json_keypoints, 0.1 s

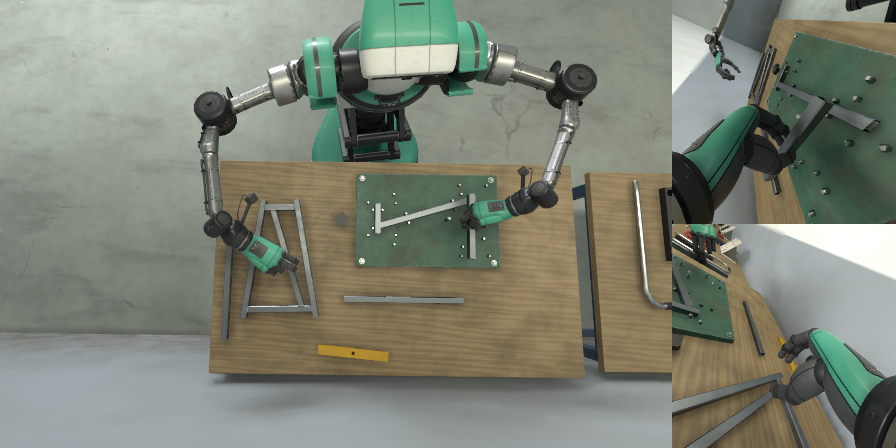R 584 -357 167, 27 32 -91, 58 70 42, 40, tips 15 19 124, 24 74 125, 6 74 125, -10 40 66, -21 39 59. L 544 210 101, 41 -16 -90, 25 97 -6, 14, tips 17 -31 124, 24 -61 126, 5 -60 125, -10 -43 56, -22 -41 51. Base. Camera 629 -224 1200, -12 2 -99, 12 99 0
{"right": {"points": [551.9, -394.9, 276.3, 566.8, -377.5, 154.8, 601.8, -335.6, 179.9], "thumb": [14.7, 19.2, 124.2], "index": [23.6, 74.3, 125.1], "middle": [5.9, 74.1, 125.3], "ring": [-9.7, 40.5, 65.7], "little": [-21.5, 39.4, 59.4]}, "left": {"points": [494.3, 229.4, 208.7, 548.3, 226.8, 100.2, 539.8, 193.6, 102.3], "thumb": [17.1, -31.4, 124.1], "index": [24.1, -61.3, 125.6], "middle": [5.4, -60.1, 125.0], "ring": [-9.7, -42.6, 56.0], "little": [-21.7, -41.4, 51.0]}, "base": [0.0, 0.0, 0.000]}

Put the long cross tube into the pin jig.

{"right": {"points": [552.0, -397.4, 275.2, 566.9, -379.7, 153.7, 602.0, -337.8, 179.1], "thumb": [14.8, 18.4, 124.3], "index": [23.6, 75.1, 125.1], "middle": [5.9, 74.5, 125.3], "ring": [-9.7, 40.6, 64.9], "little": [-21.3, 39.2, 59.5]}, "left": {"points": [494.4, 226.6, 209.6, 546.7, 217.9, 101.5, 541.8, 198.6, 102.5], "thumb": [18.3, -55.4, 115.1], "index": [22.1, -49.5, 121.6], "middle": [5.9, -48.6, 120.3], "ring": [-9.9, -42.8, 55.8], "little": [-20.9, -40.5, 51.8]}, "base": [-5.5, 12.3, 0.049]}
